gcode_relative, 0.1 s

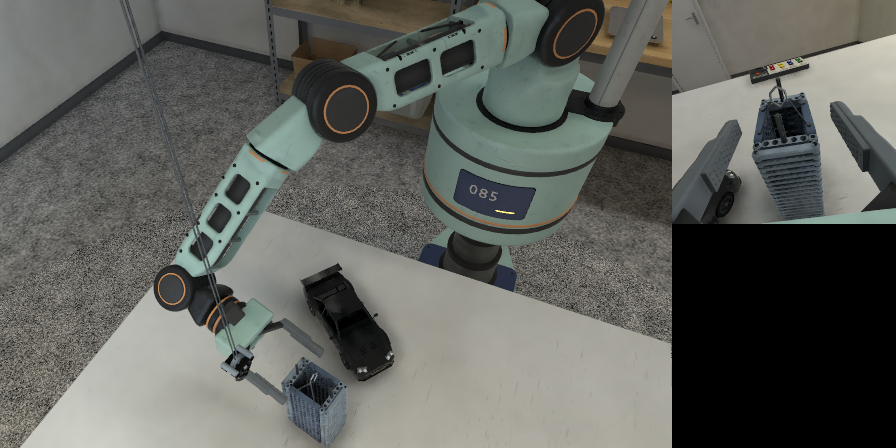R 640 -192 907, 20 96 -18, 98 -20 0, 80. Camera 926 -9 1614, -61 -26 -74, -39 92 0

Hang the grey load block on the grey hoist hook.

G91 G1 X0.6 Y6.2 Z-5.5
